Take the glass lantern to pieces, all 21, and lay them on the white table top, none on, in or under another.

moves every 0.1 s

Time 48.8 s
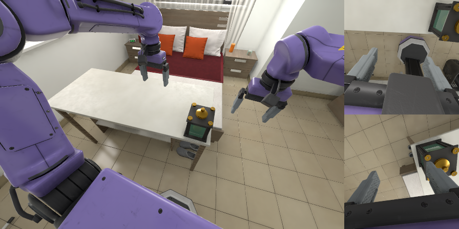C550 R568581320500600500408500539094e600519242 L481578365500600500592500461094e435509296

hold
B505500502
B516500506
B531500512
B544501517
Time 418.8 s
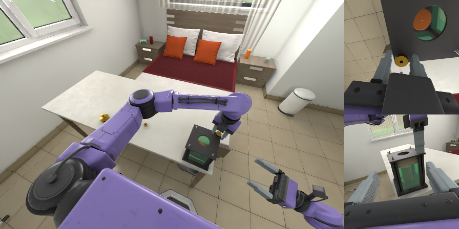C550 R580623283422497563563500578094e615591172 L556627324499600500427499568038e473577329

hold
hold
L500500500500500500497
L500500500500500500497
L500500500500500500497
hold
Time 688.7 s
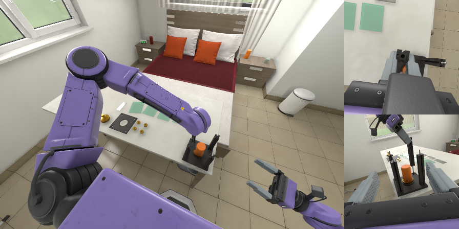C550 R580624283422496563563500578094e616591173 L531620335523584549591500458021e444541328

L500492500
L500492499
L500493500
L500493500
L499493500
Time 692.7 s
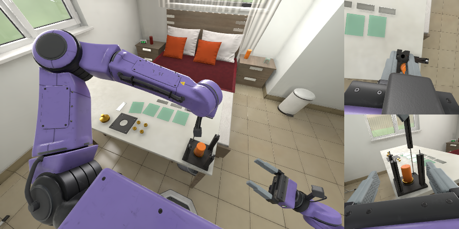C550 R580624283422497563563500578094e616591173 L531595335522584550591500458021e438531321

L499492499
L499492499
L499493499
L499493499
L500494500e499501500
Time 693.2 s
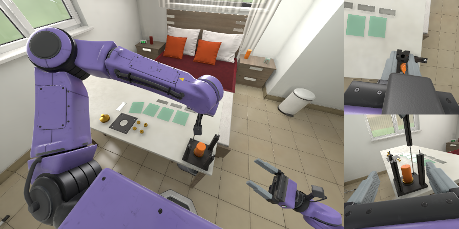C550 R580624283422496563563500578094e616591173 L531592335523584549591500458021e437530320

L500495500
hold
hold
hold
L500493500
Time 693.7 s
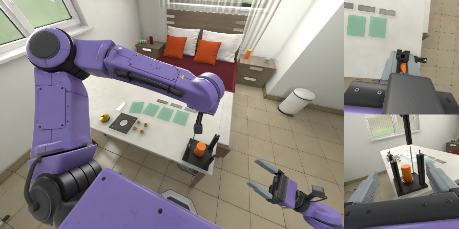C550 R580624283422497563563500578094e616591173 L531591335523584549591500458021e437530321

L498487501500499499500
L491485506496496498500
L483488512491492496500
L477494517486489494500e472513503
L474500518484488494500e471517504
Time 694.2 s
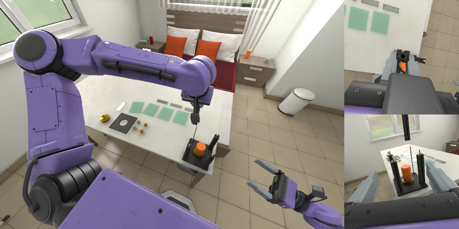C550 R580624283422496563563500578094e616591173 L525586339523588541594490468021e430531320

L473504519484487494500e471518503
L474505519484487494500
L475504519484487493500
L475503519484487493500
L475504519484487493500
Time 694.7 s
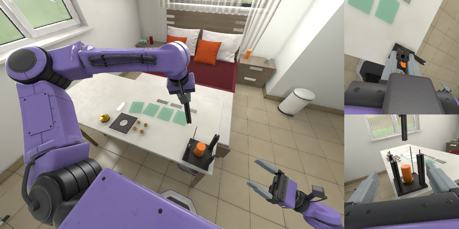C550 R580624283422496563563500578094e616591173 L514588347526593525597476489021e417539320

L475506519484488494500
L477510517484488494500e481518499
L479514515484487494500e483520500
L484521513484487494500
L488526510484487494500
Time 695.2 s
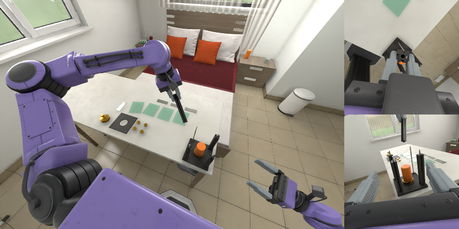C550 R580624283422497563563500578094e616591173 L504595355533594504593467518021e409547320

L491529508484487493500
L492530506484487493500
L492530506484487493500
L492530506484488493500
L492529507484488493500
